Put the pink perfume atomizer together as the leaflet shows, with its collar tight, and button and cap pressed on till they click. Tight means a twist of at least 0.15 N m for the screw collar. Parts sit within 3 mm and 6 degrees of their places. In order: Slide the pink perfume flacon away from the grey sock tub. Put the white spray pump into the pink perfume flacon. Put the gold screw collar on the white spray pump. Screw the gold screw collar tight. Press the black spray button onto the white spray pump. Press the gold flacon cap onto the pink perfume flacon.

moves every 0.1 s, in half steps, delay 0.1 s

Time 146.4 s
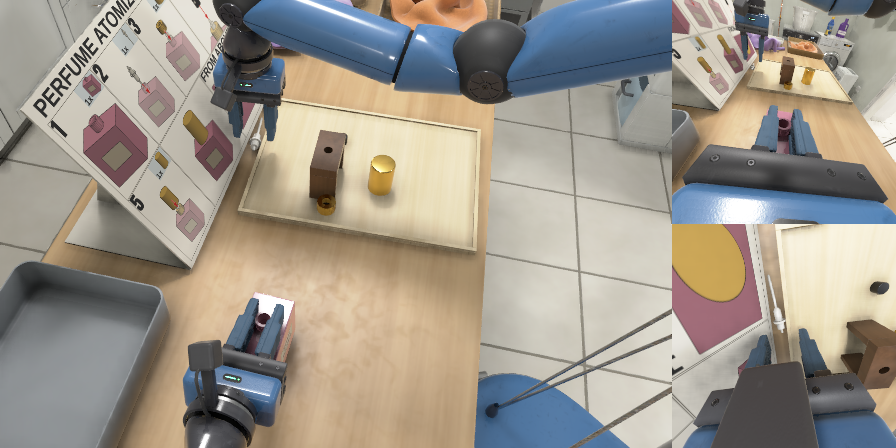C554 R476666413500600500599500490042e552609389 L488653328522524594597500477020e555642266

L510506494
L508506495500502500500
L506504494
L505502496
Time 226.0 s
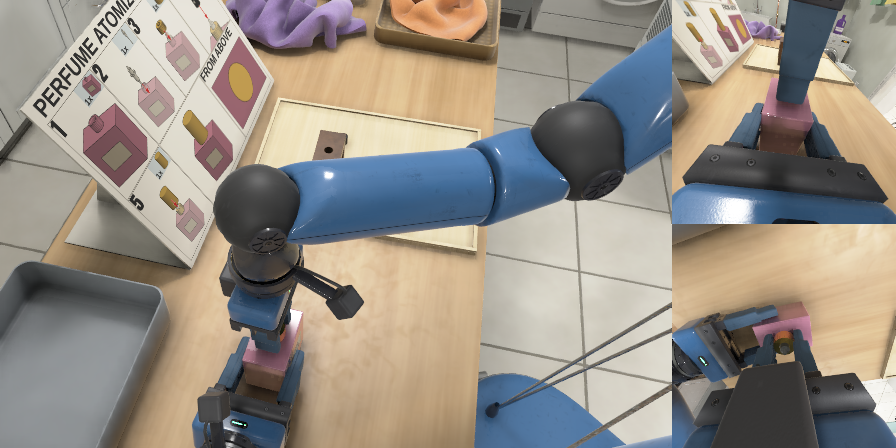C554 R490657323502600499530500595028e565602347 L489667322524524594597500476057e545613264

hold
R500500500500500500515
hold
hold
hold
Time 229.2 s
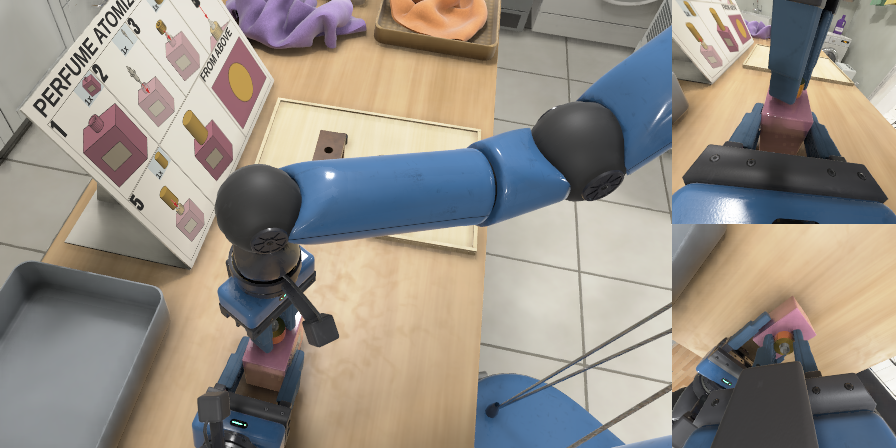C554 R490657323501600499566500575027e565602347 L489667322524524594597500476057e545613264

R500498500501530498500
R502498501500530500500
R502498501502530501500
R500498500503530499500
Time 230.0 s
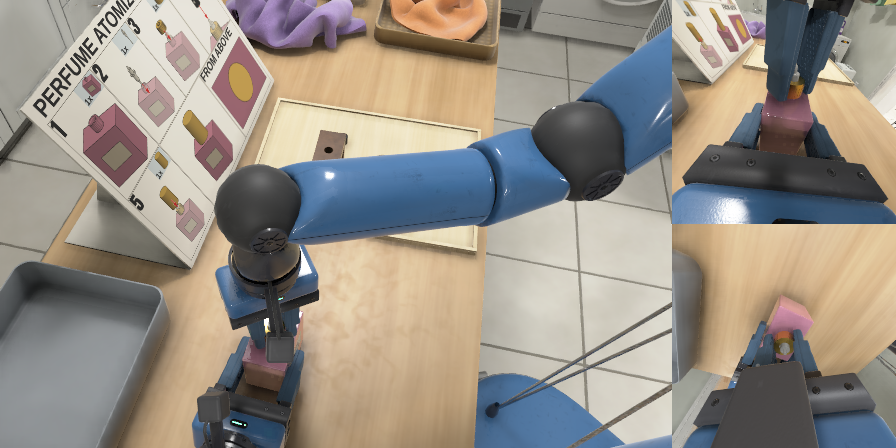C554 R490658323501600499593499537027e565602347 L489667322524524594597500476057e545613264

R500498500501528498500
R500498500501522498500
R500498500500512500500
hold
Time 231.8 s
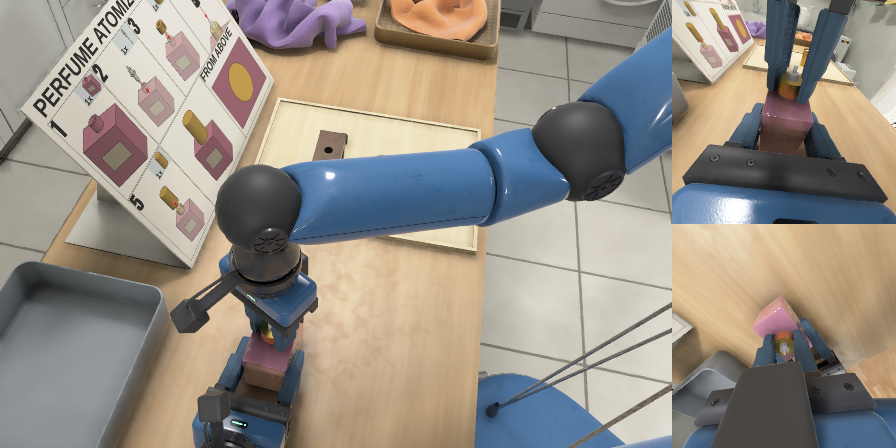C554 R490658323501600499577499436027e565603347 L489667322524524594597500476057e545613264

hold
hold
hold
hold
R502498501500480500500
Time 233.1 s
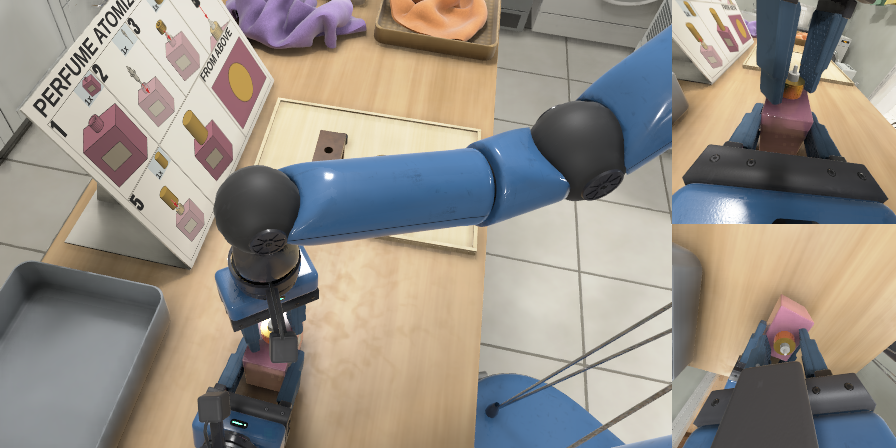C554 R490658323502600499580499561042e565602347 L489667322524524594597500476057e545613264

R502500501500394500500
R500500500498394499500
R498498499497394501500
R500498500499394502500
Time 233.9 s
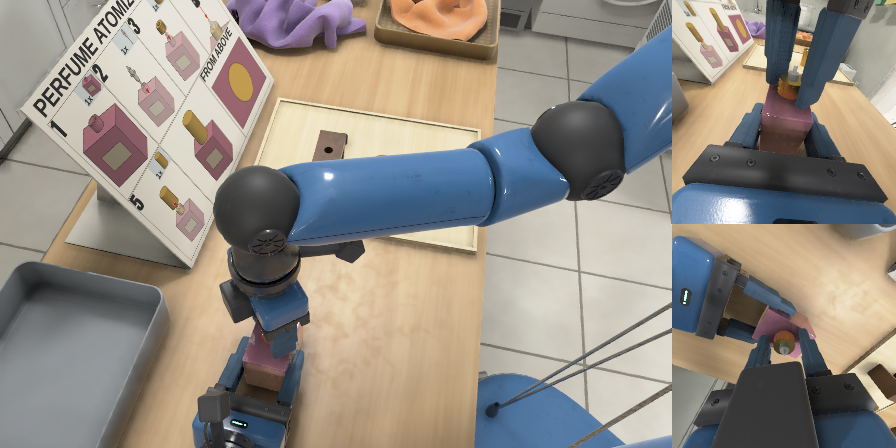C554 R490658323502600500442502582042e565602347 L489667322524524594597500476057e545613264

hold
hold
hold
hold
R500498500500500500495
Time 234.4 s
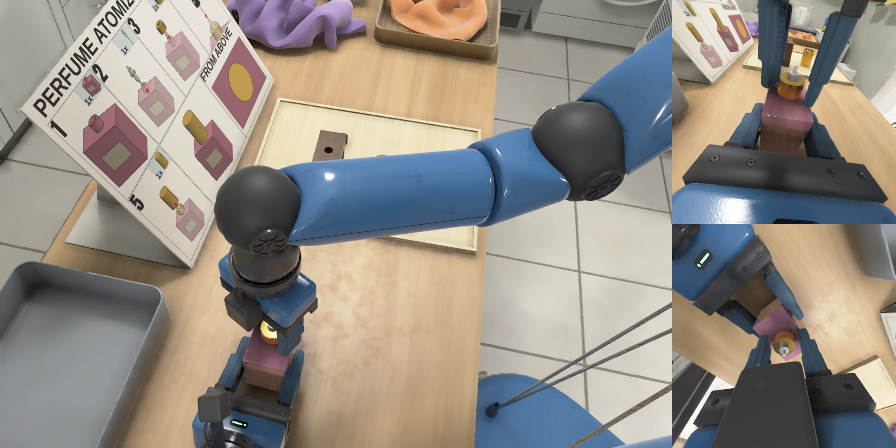C554 R490658323502600500423501564042e565602347 L489667322524524594597500476057e545613264

hold
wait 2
R501500498500500500495
hold
R502500501500500500495
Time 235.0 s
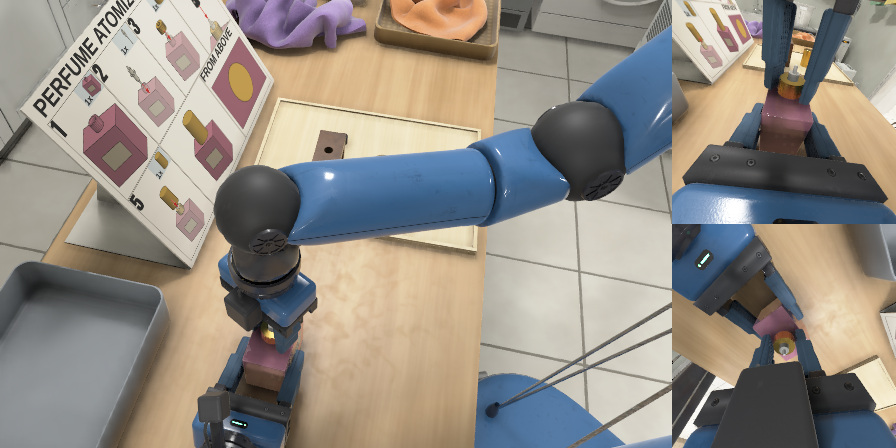C554 R490658323502600500423501564034e565602347 L489667322524524594597500476057e545613264

hold
R500500500500500500495
hold
R500498500500500500495
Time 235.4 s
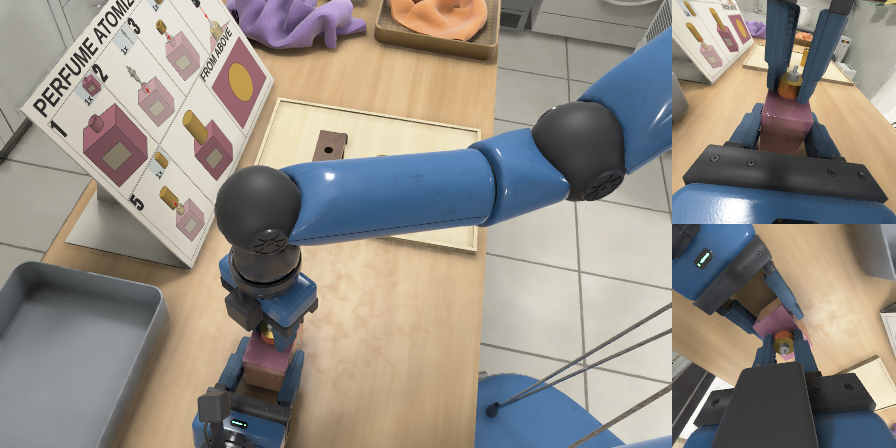C554 R490658323502600500423501564028e565602347 L489667322524524594597500476057e545613264

hold
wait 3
R500500500500518500500
R500500500500550500500
R500500500501570498500
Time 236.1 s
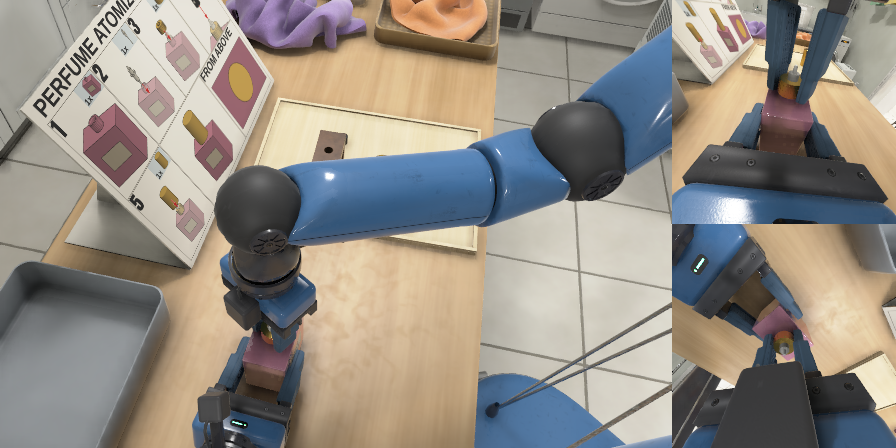C554 R490658323502600500430501572027e565602347 L489667322524524594597500476057e545613264

R501500498501576498500
R500500500500486500500
hold
R500500500498484499505
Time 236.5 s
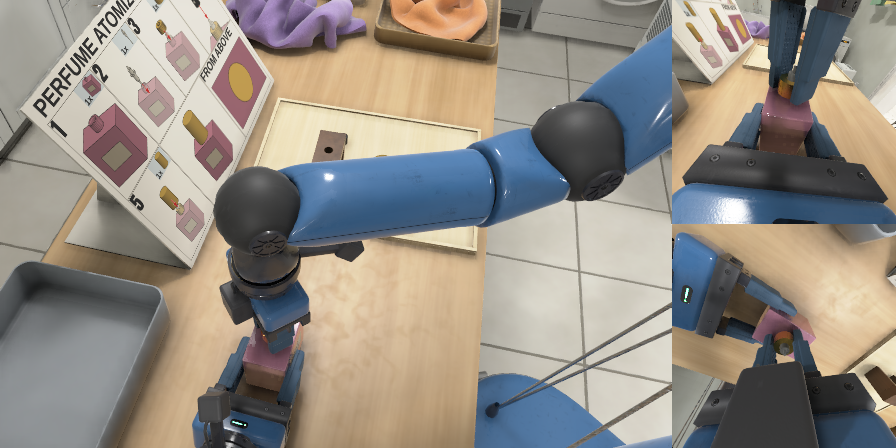C554 R490658323502600500443501582027e565602347 L489667322524524594597500476057e545613264

hold
hold
R500500500500500500516
hold
hold
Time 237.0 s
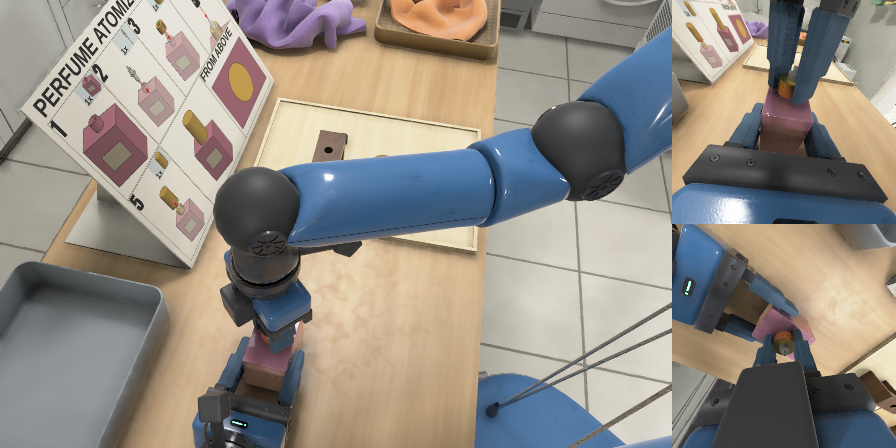C554 R490658323502600500442501582027e565602347 L489667322524524594597500476057e545613264

hold
hold
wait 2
R500498500500498500500
R500498500500496500500
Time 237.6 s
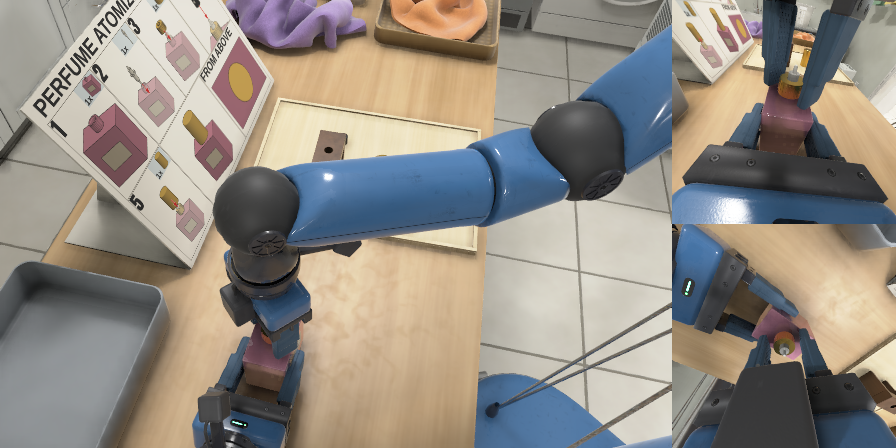C554 R490658323502600500442501581043e565602347 L489667322524524594597500476057e545613264

hold
R502500501
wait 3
R500500500500500500495
hold
hold
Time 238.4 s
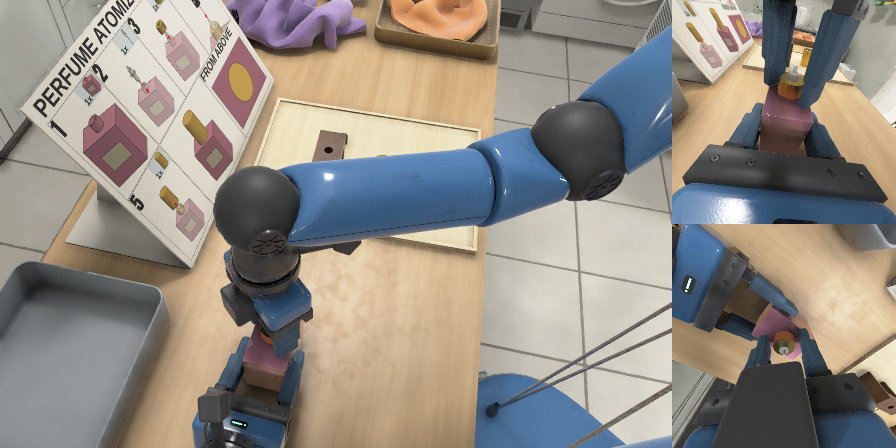C554 R490658323502600500441501581043e565602347 L489667322524524594597500476057e545613264

hold
hold
R501500498500500500495
hold
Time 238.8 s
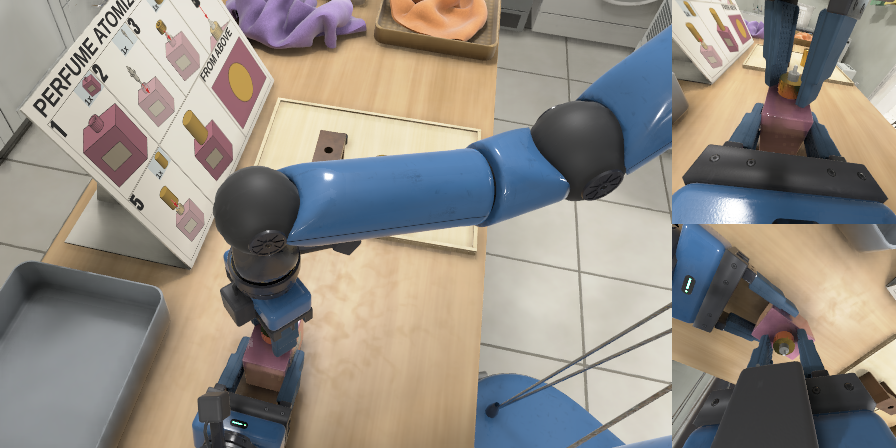C554 R490658323502600500441501581033e565602347 L489667322524524594597500476057e545613264

R500498500500500500495
hold
R500500500500500500495
hold
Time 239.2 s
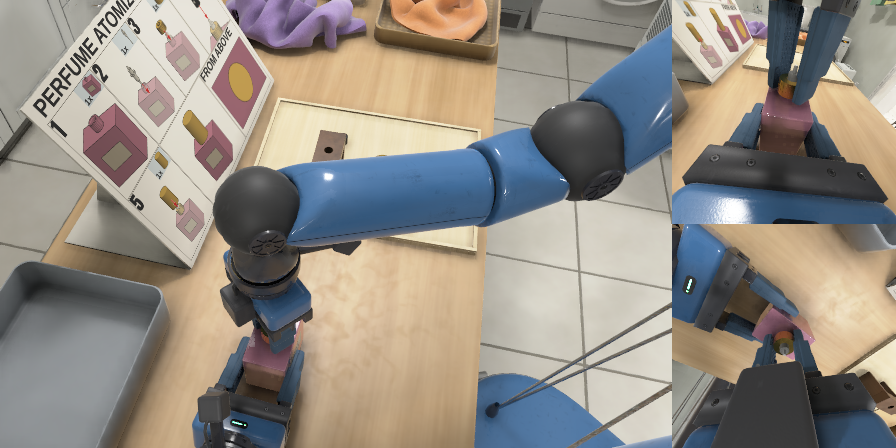C554 R490658323502600500441501581027e565602347 L489667322524524594597500476057e545613264

R500500500500500500495
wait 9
R500500500500504500500
R500500500500514500500
R500500500500520500500
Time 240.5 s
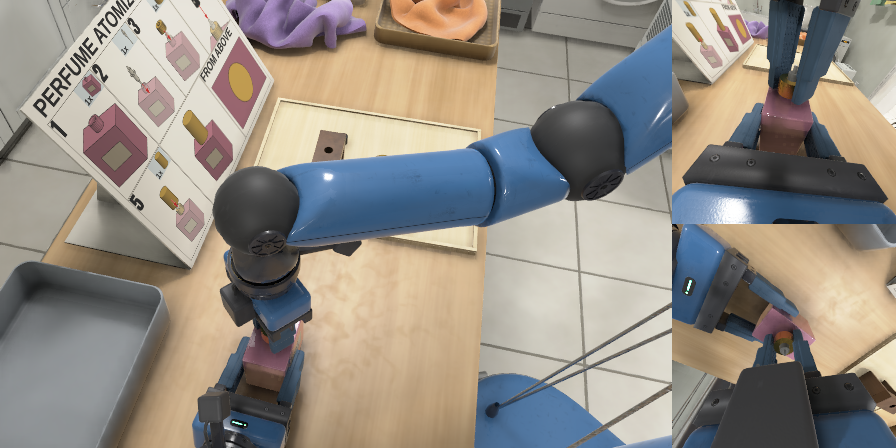C554 R490658323502600500445501583027e565602347 L489667322524524594597500476057e545613264

R500500500500520500500
R500500500500522500500
R500500500500522500500
R500500500500522500500
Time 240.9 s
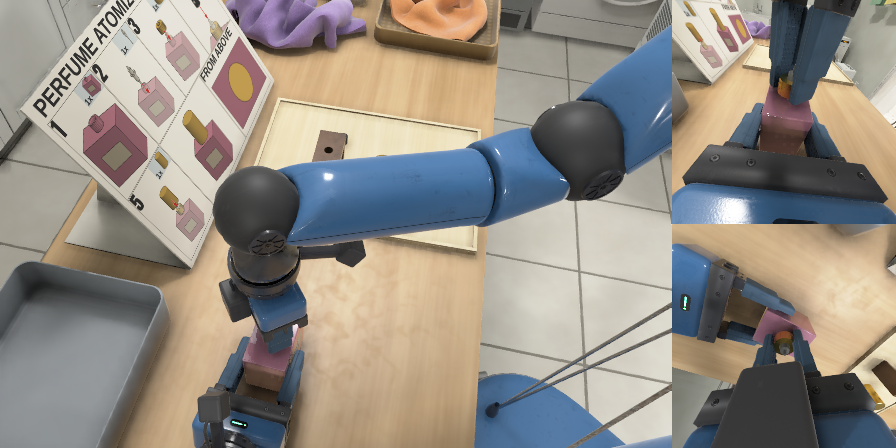C554 R490658323502600500457501590027e565602347 L489667322524524594597500476057e545613264

R500500500500522500500
R502500501500522500500
R502500501500518500500
R502500501500512500500
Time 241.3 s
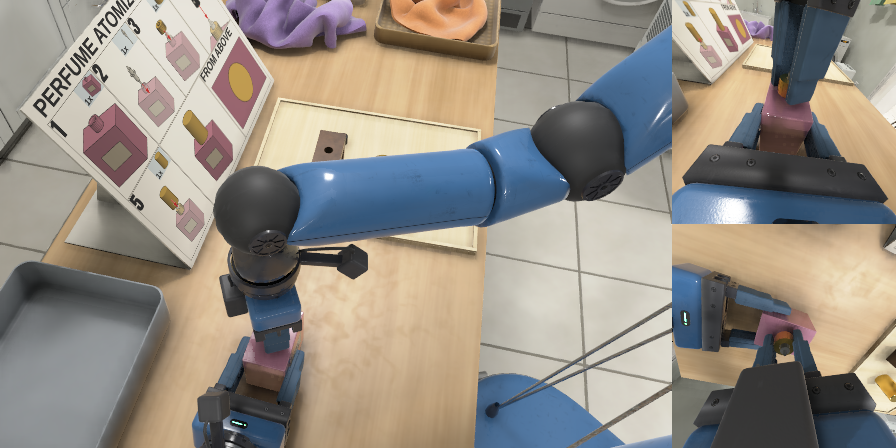C554 R490658323502600500473501596027e565602347 L489667322524524594597500475057e545613264

R502500501500510500500
R500500500500496500500
hold
R500500500500498500500
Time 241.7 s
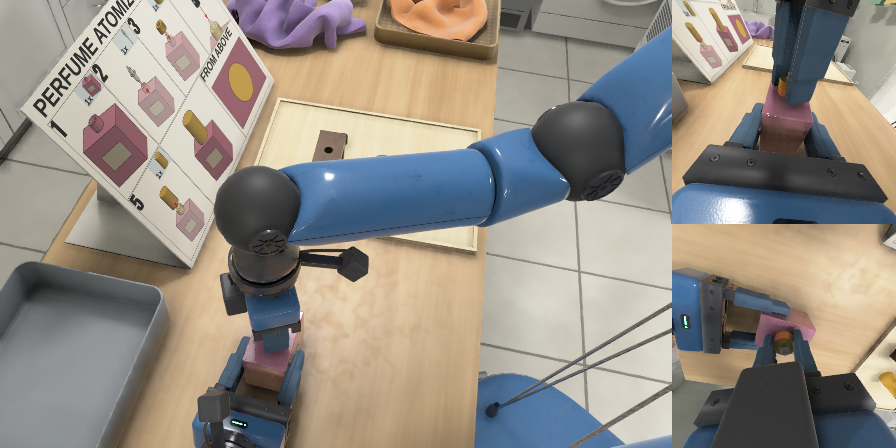C554 R490658323502600500473501596027e565602347 L489667322524524594597500476057e545613264

hold
hold
R500500500500500500516
hold
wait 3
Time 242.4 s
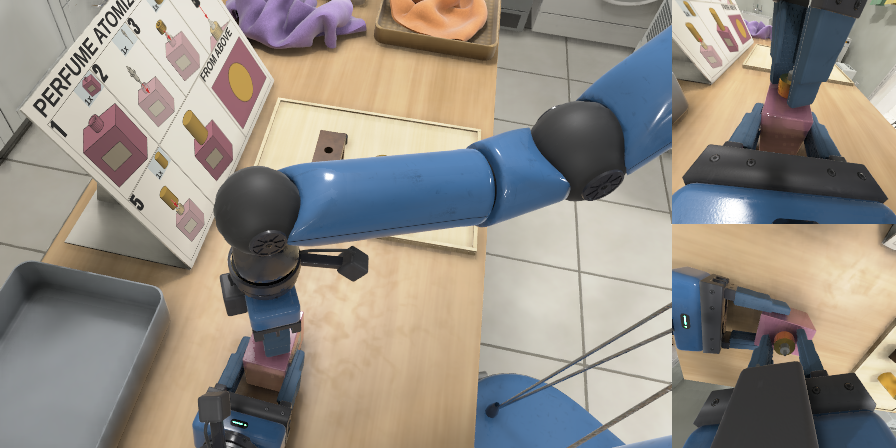C554 R490658323502600500473501596042e565602347 L489667322524524594597500476057e545613264

hold
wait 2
R500492500
R500486500
R500484500
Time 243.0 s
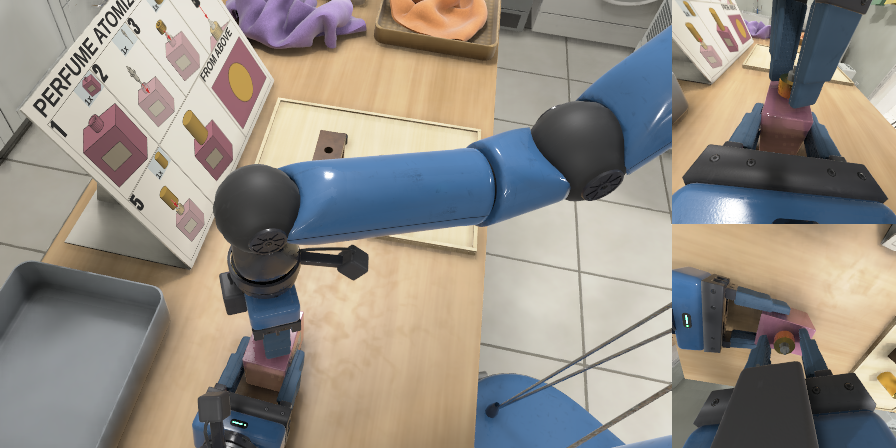C554 R490656323502600500473501596043e565602347 L489667322524524594597500476057e545613264

R500480500
R501474498
R501472498
R500472500
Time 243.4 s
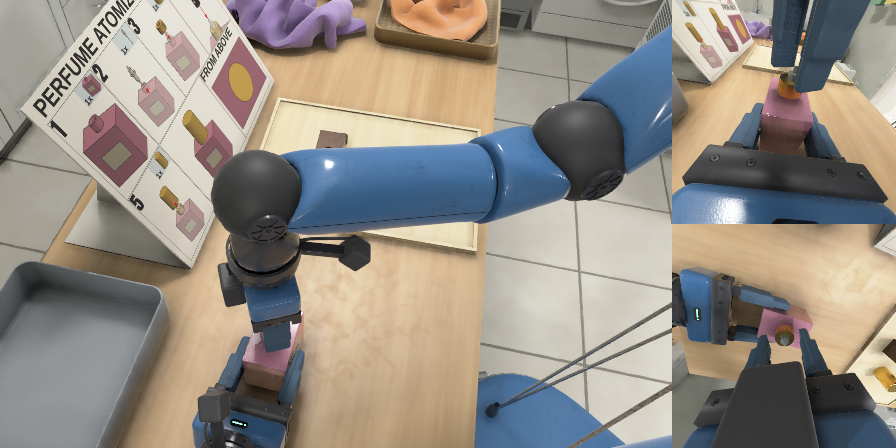C554 R490652323502600500473501596043e565602347 L489667322524524594597500476057e545613264

R503474506
R507480523
R511488541
R512494558
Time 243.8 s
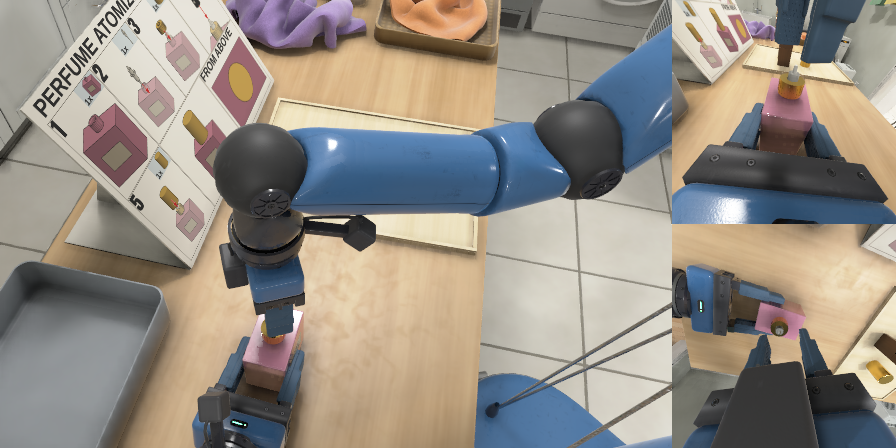C554 R491647326502600500473501596043e565602348 L489667322524524594597500476057e545613264

R512498570
R515500576500504500500
R519500578500508500497
R520502584500512500500
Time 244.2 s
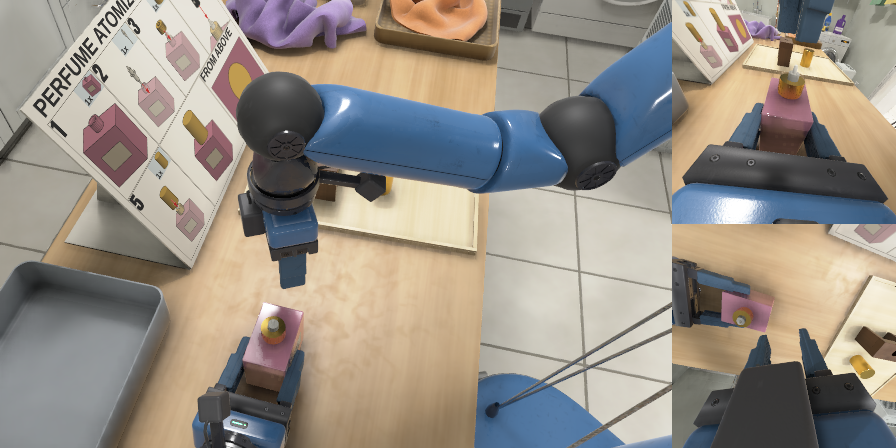C554 R495646344501600499476501597043e570609357 L489667322524524594597500476057e545613264

R519504590502514501500
R521506594502518501500
R524508598500522500497
R523508602500522500500
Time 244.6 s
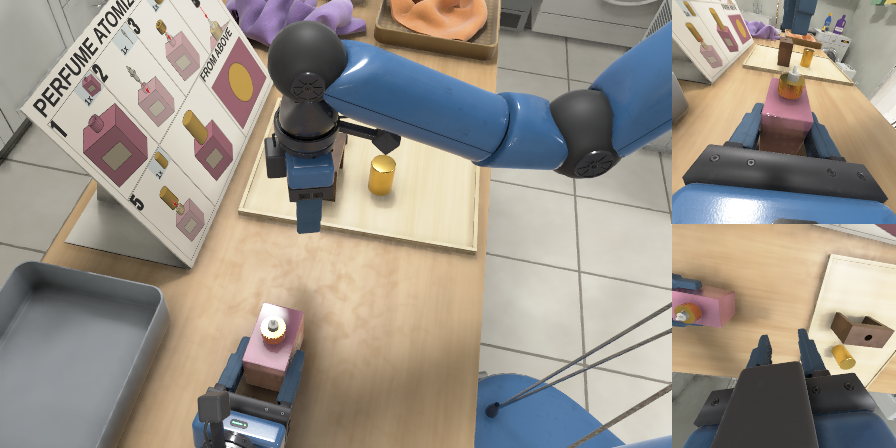C554 R499647362501600499487501599037e574612364 L489667321524524594597500476057e545613264

R524508605502522501500
R523510602502522501500
R522512597500518500500
R521512594501514498500
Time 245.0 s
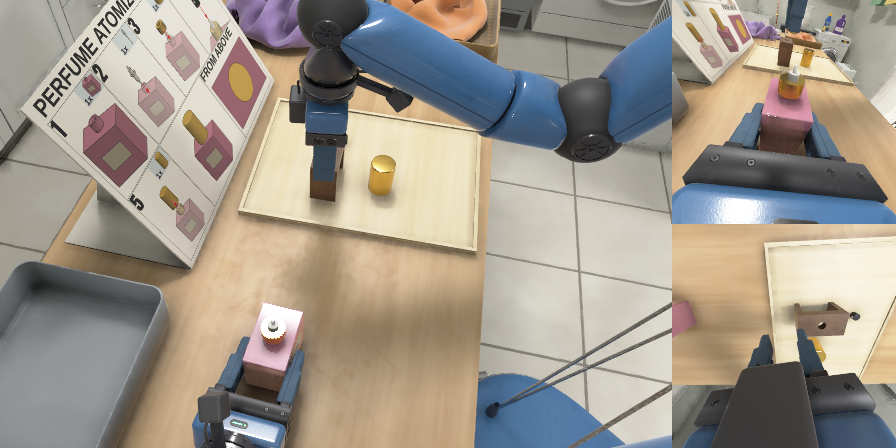C554 R504649385500600499504501600037e579615372 L489667321524524594597500476057e545613264

R519512593503510499497
R519512590502506501500 L500500500
R521512587
R519516578
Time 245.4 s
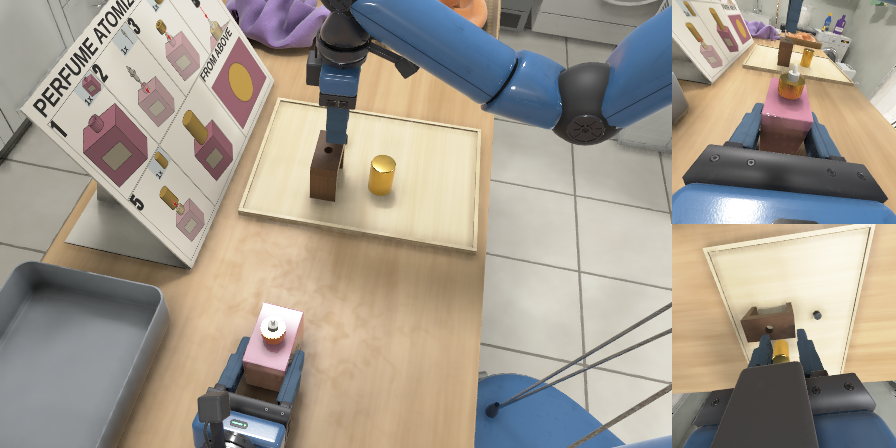C554 R510653408500600499511501599037e582615382 L489667321524524594597500476057e545613264

R516520567
R512522547
R508526526
R504530509
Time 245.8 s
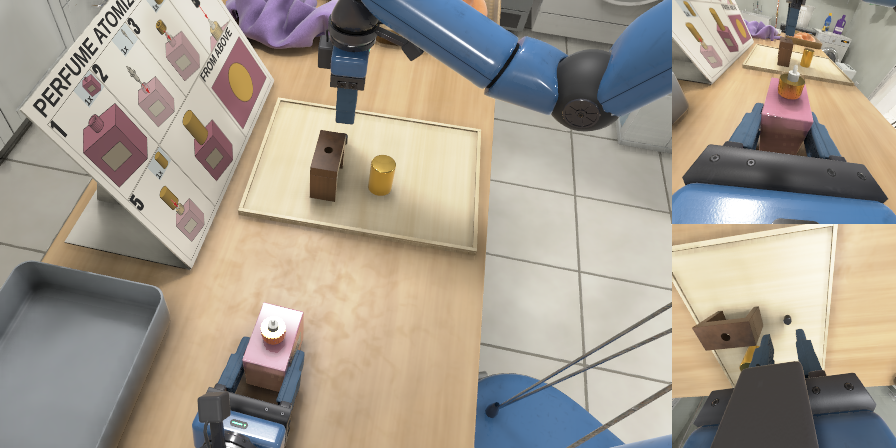C554 R512658419500600499510501599034e583615386 L489667321524524594597500476057e545613264

R501534503
R500532500
R500528500
R500524500
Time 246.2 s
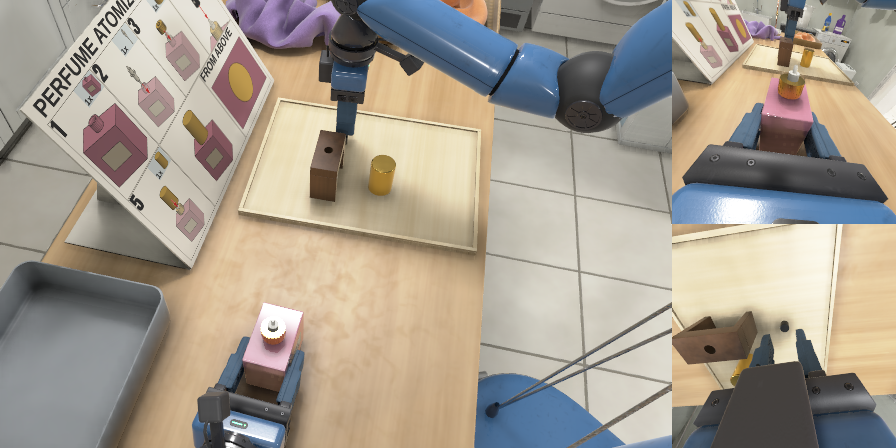C554 R512664419500600500511500599034e584615386 L489667321524524594597500476057e545613264

R502520501
R502514501
R499510502
hold
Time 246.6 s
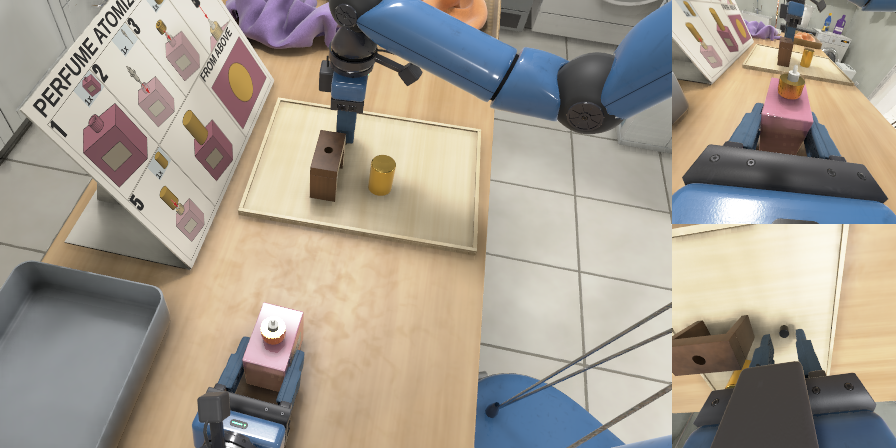C554 R512669419500600500511500599034e585616385 L489667321524524594597500476057e545613264

hold
hold
hold
R500502500
R500506500500500500495
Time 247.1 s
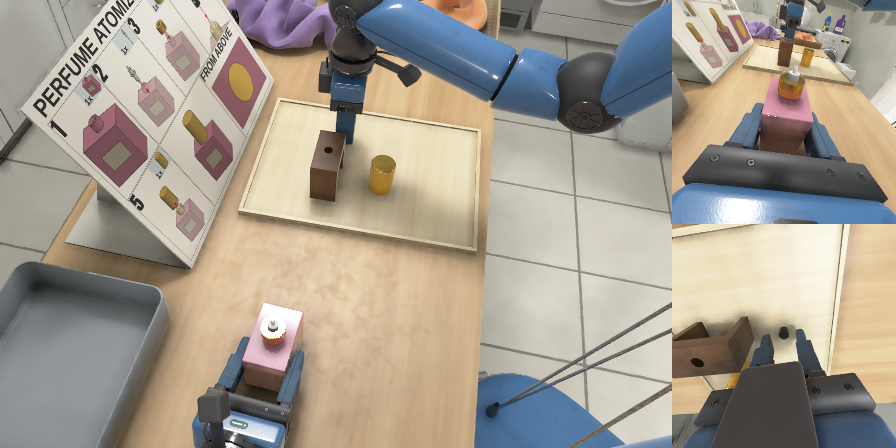C554 R512669419500600500511500599034e585616386 L489667321524524594597500476057e545613264

R500508500
R500510500
R499512502
R499514502500500500495
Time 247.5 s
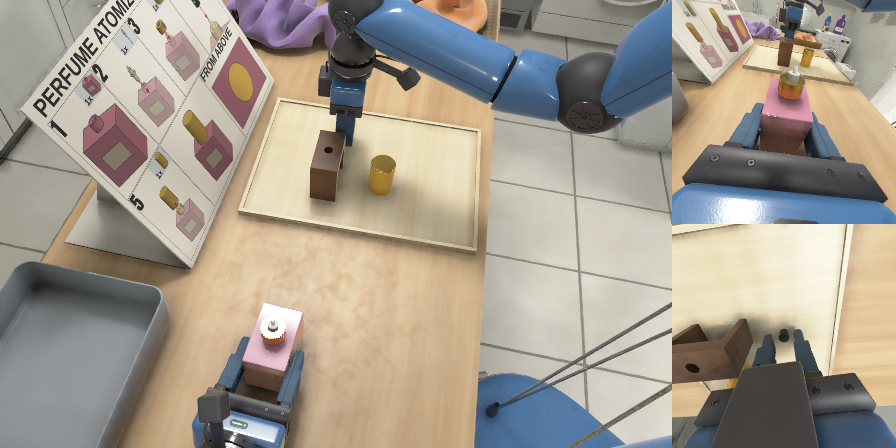C554 R512672420500600500511500599029e584616386 L489667321524524594597500476057e545613264

R499510502
R498506499
hold
hold
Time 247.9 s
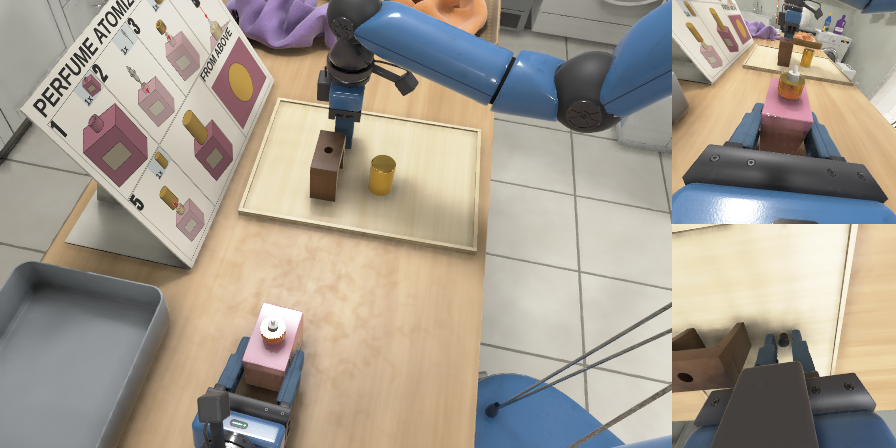C554 R512673420500600500511500599024e584616386 L489667321524524594597500476057e545613264

hold
R500500500500500500492
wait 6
R502500501500500500492
hold
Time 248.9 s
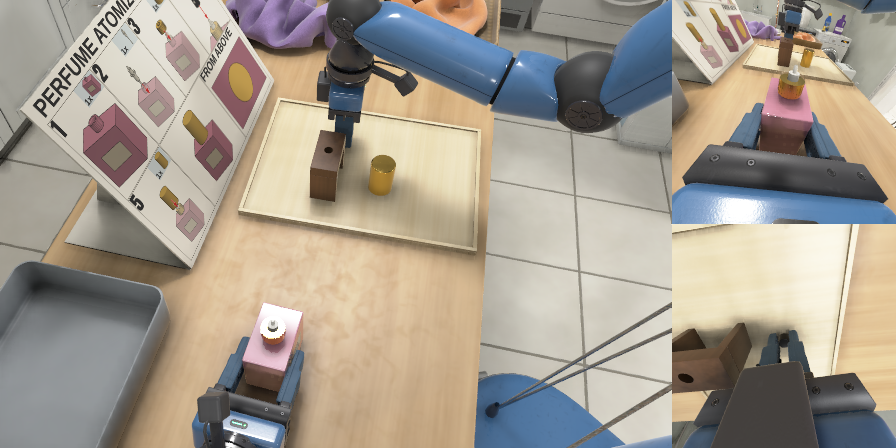C554 R512673420500600500511500599016e584616386 L489667321524524594597500476057e545613264

R500500500500500500494
hold
R500500500500500500494
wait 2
R501498498
hold
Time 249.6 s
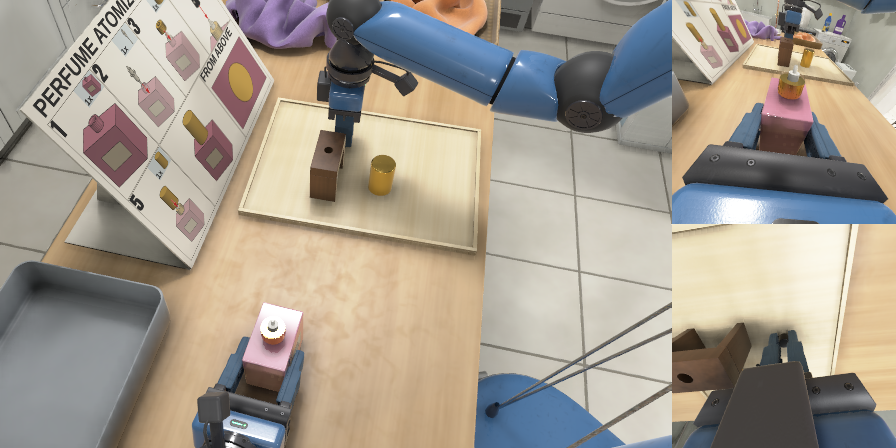C554 R512673420500600500511500599014e584616386 L489667321524524594597500476057e545613264

R500494500
R500490500
R500484500500498500500
R500480500500496500500
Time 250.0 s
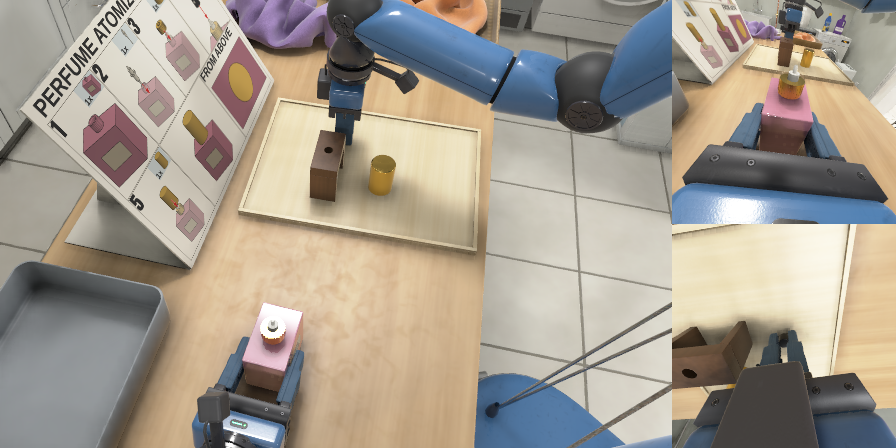C554 R512671419500600500510500599014e584616386 L489667321524524594597500476057e545613264

R500474500500496500500
R500470500500496500500
R497462501500494500500
R497456501500492500500
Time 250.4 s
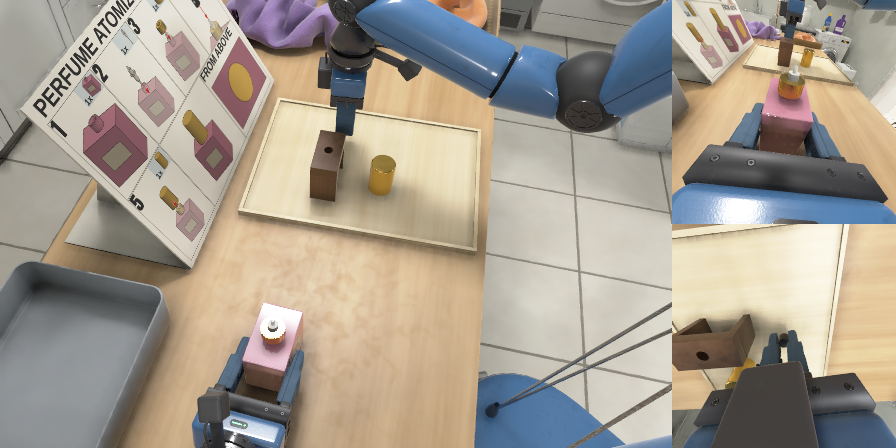C554 R512666419500600500507500600014e584615386 L489667321524524594597500476057e545613264

R500456496500488500500
R501458487498484499500
R493460461499480497500
R487464436501476498500
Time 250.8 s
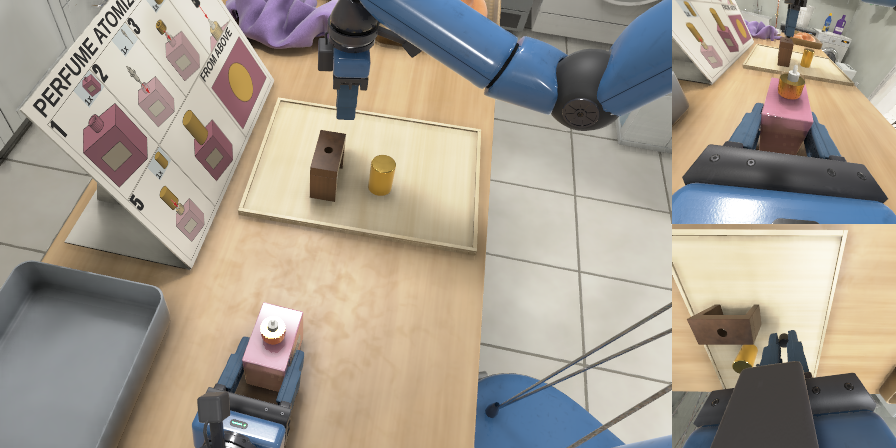C554 R511656417500600499496501600014e583615386 L489667321524524594597500476057e545613264

R483474423500472500500
R483480418500472500500
R483482415500468500500
R483484411498466499500
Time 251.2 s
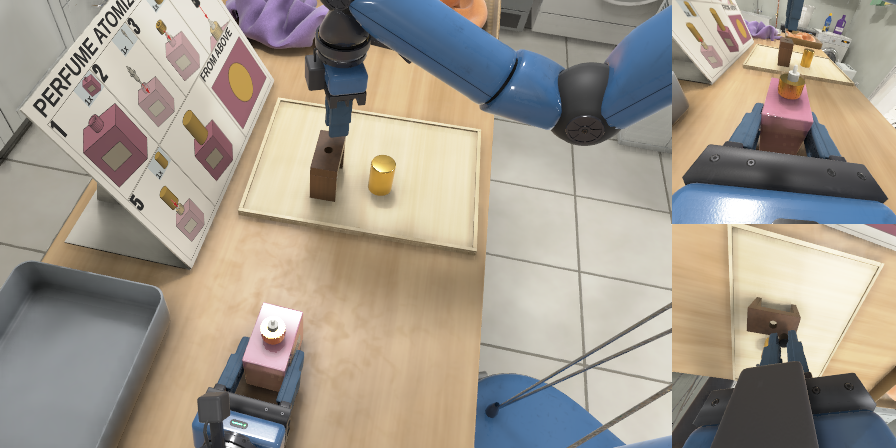C554 R508650400500600501475499597014e581615380 L489667321524524594597500476057e545613264

R480486404498464499500
R476486400500464500500
R477488398499464502500
R478488399497462501500
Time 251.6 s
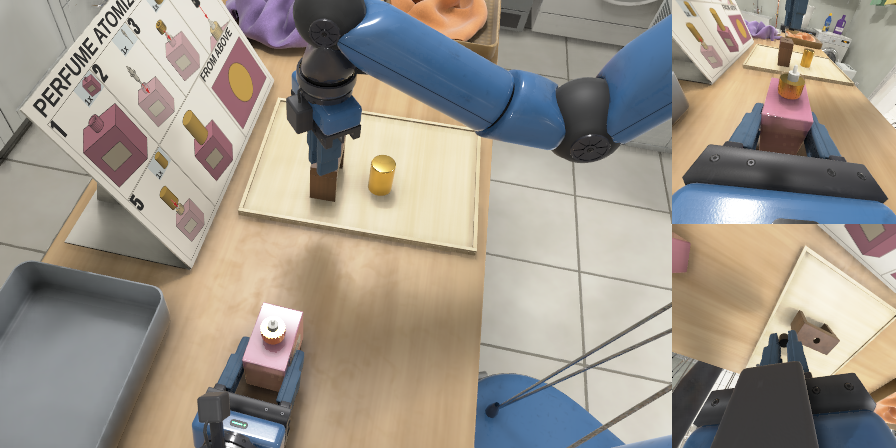C554 R502647376500600501446500584014e577614370 L489667321524524594597500476057e545613264

R479490402498464499500
R478494403500466500500
R478496408500468500500
R478496415500470500500
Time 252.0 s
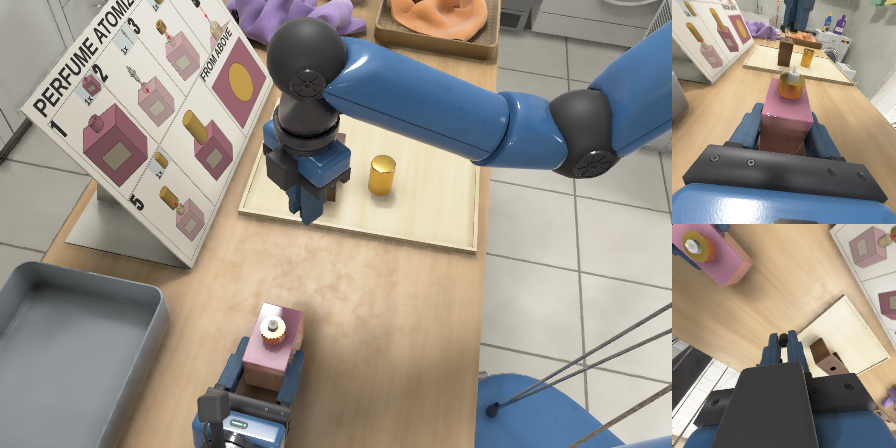C554 R498645357501600501428500569014e574612363 L489667321524524594597500476057e545613264

R480498421499474502500
R485500426499478502500
R488500435500480500500
R486500441498482499500
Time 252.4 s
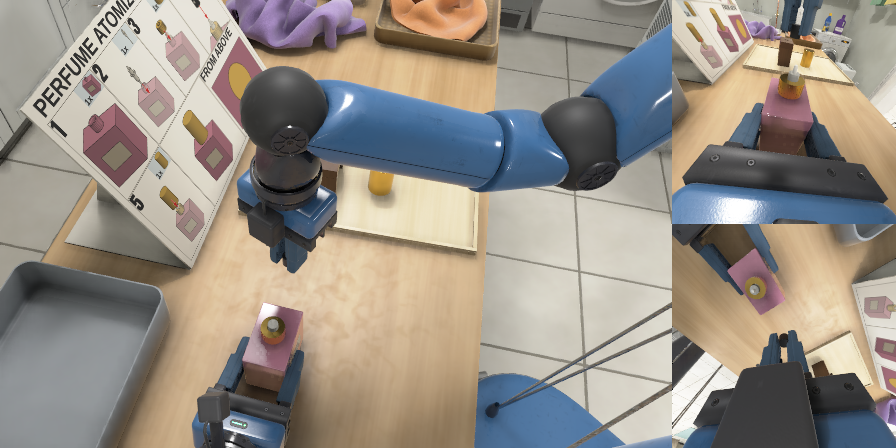C554 R493645339500600501416500554014e569608355 L489667321524524594597500476057e545613264

R488500449497486501500
R489502456499490502500
R494506464500492500500
R497506470500492500500
